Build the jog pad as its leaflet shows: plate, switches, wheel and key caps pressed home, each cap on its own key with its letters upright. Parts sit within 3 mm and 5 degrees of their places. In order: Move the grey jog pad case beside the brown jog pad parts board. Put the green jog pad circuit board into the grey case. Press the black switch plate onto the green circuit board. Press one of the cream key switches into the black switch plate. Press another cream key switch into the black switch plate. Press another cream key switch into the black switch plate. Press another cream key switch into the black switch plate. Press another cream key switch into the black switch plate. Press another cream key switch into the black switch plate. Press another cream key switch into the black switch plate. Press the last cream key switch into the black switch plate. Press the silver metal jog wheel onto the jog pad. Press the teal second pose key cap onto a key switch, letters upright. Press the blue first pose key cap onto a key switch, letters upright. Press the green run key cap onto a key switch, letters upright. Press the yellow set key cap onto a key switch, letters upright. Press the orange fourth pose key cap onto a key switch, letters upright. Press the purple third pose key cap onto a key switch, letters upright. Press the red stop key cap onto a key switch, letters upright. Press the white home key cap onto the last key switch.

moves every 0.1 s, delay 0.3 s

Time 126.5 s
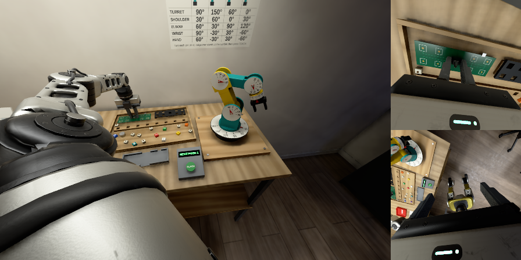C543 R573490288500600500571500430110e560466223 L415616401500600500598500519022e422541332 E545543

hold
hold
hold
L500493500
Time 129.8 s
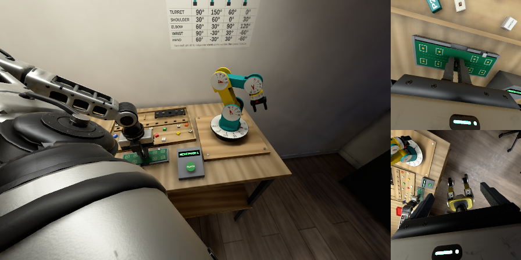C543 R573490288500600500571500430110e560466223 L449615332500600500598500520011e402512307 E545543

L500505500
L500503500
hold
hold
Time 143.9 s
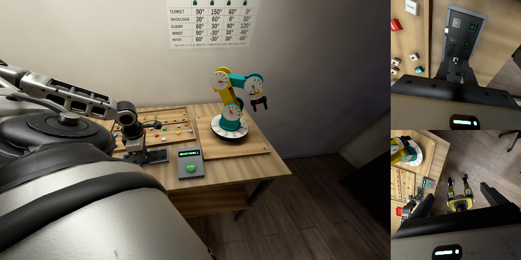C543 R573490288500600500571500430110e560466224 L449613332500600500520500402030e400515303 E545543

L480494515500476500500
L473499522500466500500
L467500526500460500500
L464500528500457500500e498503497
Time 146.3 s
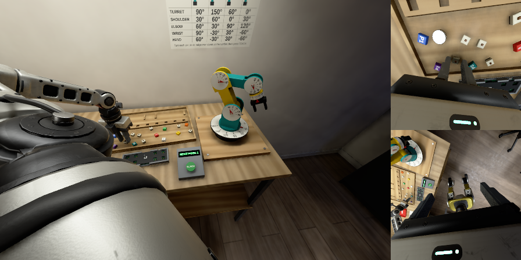C543 R573490288500600500571500430110e560466224 L420616355500600500599500487025e398517302 E545543

hold
L500500500500500500483
hold
hold
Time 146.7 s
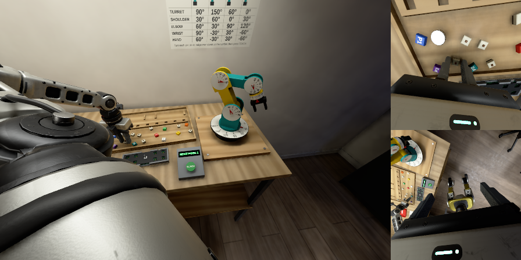C543 R573490288500600500571500430110e560466224 L420617355500600500599500487025e399517303 E545543

hold
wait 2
L500493500
L500485499
L502477495500498500500
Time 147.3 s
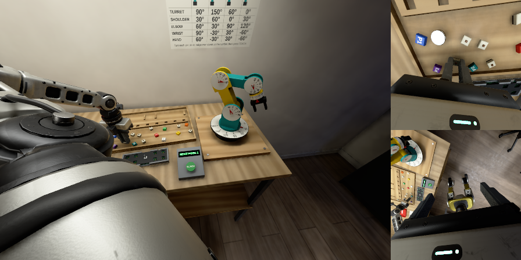C543 R573490288500600500571500430110e560466224 L420617355500600500599500487014e399517303 E545543

L506474488500495500500e494490480
L512480475500490500500
L517490464500485500500
L520498459500483500500
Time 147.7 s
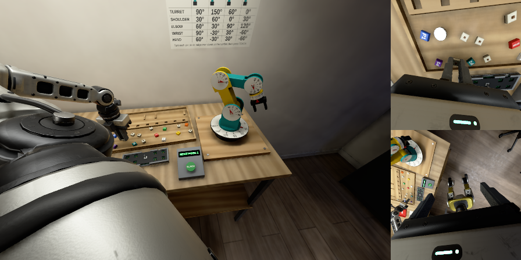C543 R573490288500600500571500430110e560466223 L421609353500600500600500491014e397514297 E545543

L519502461500484500500
L514509472499488500500
L507515484499493499500e499504501
L503517493
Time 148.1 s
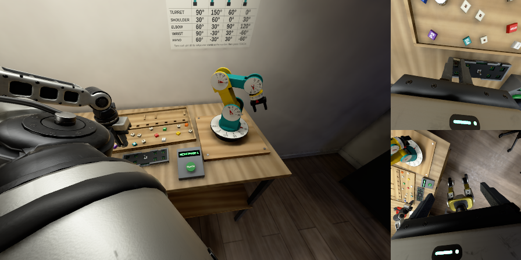C543 R573490288500600500571500430110e560466223 L428606337499600501599501513014e396508289 E545543

L501513498
L500507500
hold
hold
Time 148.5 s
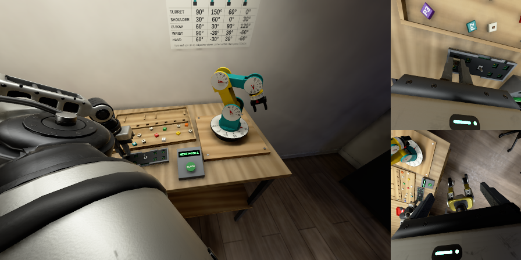C543 R573490288500600500571500430110e560466223 L431612332500600500598500519014e396509290 E545543

hold
L500501500500499500500
L500503500
L500504500
L500504501
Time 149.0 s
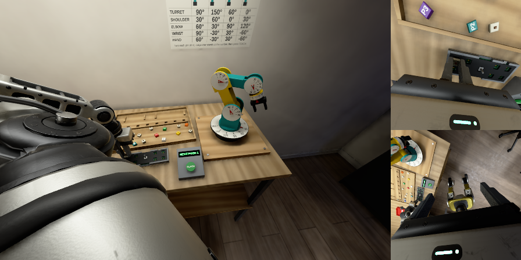C543 R573490288500600500571500430110e560466223 L430613332500600500598500519014e396510291 E545543

L500505501
L500505500
L500506500
L500507500
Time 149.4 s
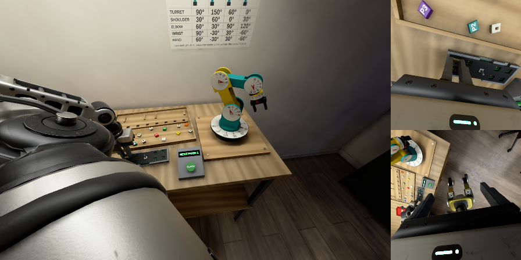C543 R573490288500600500571500430110e560466223 L430615333500600500598500520014e397510293 E545543

L500508500
L500510500
L500510500
L500509500
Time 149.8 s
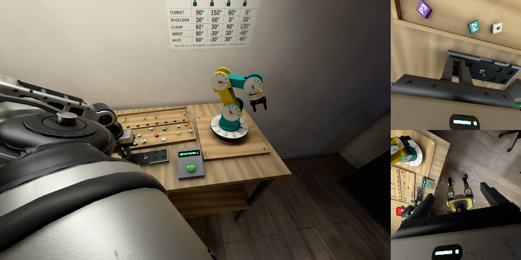C543 R573490288500600500571500430110e560466224 L430616333500600500598500520014e397511293 E545543

L500504500
L500498500
L500497500
hold
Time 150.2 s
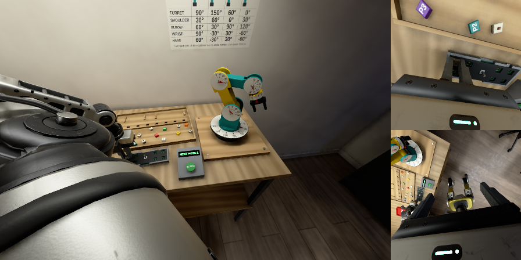C542 R573490288500600500571500430110e560466224 L430616333500600500598500520014e397511294 E545543

hold
L500500500
hold
hold
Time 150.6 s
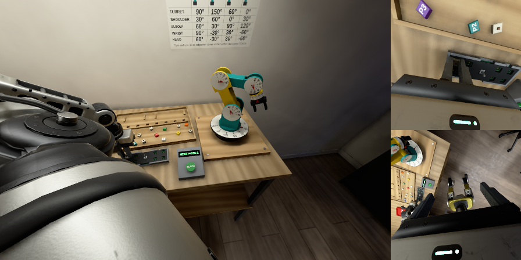C543 R573490288500600500571500430110e560466223 L430615332500600500598500520014e397510293 E545543

hold
L500499500500500500510
L500499500500500500507
hold
hold
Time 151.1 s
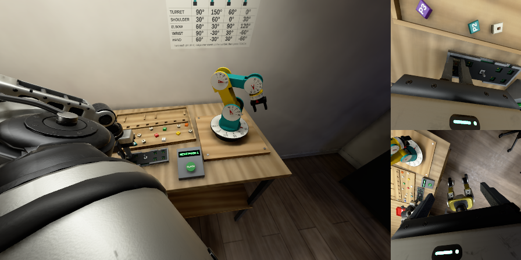C543 R573490288500600500571500430110e560466223 L430616332500600500598500520014e397510293 E545543

L500498500
L500491500
L501483501500499500500
L503478506500496500500
L506479514500491500504
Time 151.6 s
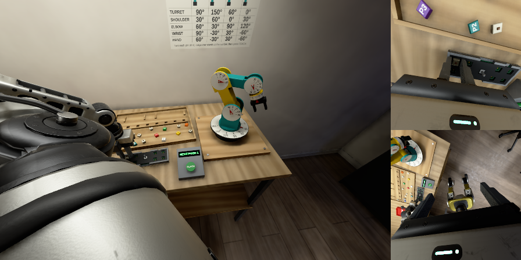C543 R573490288500600500571500430110e560466223 L430615332500600500598500520021e397510292 E545543

L512488527500484500500
L517496537500479500500
L519502542500476500500e507522535
L517504539500477500500
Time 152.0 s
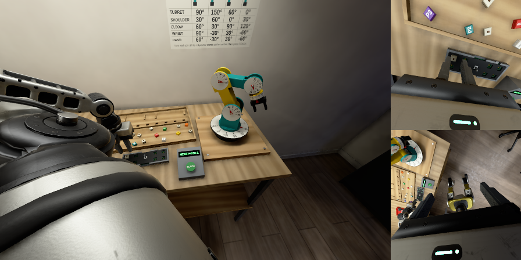C543 R573490288500600500571500430110e560466224 L432606337500600500596500529025e397509293 E545543

L512507529500483500500
L507507516500490500500
L503504506
L501501502501499500500
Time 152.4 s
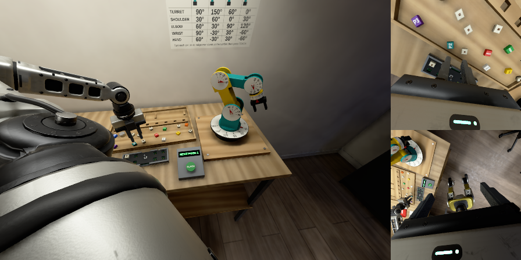C543 R573490288500600500571500430110e560466223 L440607353500600500581500559025e400517306 E545543

hold
hold
L499505499
L499510499
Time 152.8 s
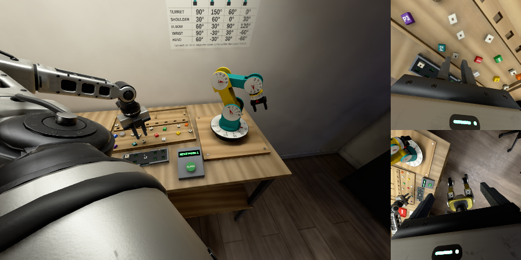C543 R573490288500600500571500430110e560466224 L441609356500600500577500564025e401518307 E545543

L499514500
L500515500
L500513500
L500510500
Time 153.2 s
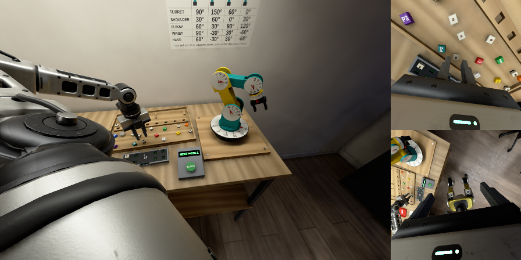C543 R573490288500600500571500430110e560466224 L440611356500600500577500563025e401518308 E545543

L500506500
L500504500
hold
hold
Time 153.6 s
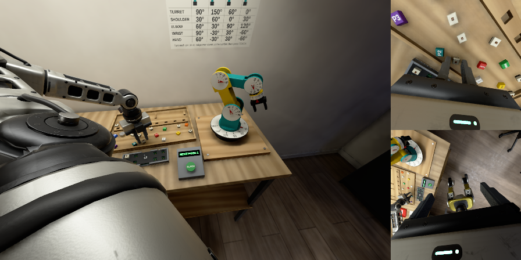C543 R573490288500600500571500430110e560466224 L440616356500600500577500563025e403520311 E545543

L500500500500500500483
hold
hold
hold
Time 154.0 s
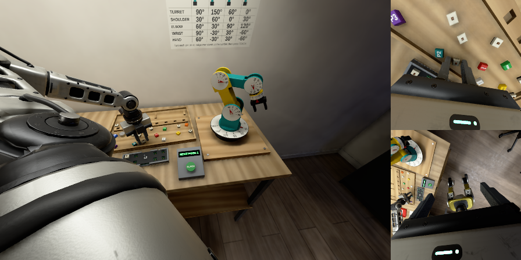C543 R573490288500600500571500430110e560466224 L440617356500600500577500563025e403520311 E545543

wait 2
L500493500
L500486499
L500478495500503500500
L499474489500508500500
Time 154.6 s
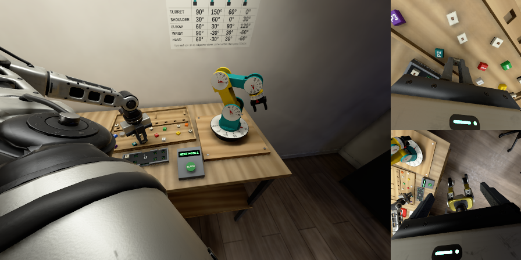C543 R573490288500600500571500430110e560466224 L440617356500600500577500563014e403520311 E545543

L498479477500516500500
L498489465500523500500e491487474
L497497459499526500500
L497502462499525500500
